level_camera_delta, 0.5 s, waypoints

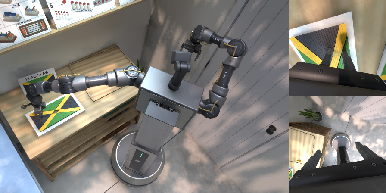R 517 1140 1095, 0 100 0, 93 0 -36, 110. L -484 1519 741, -1 100 0, -22 0 97, 33. Base. Camera 1574, 15 84 53, 98 -17 0

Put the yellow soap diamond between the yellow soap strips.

R500500500 L500479500 B500500500
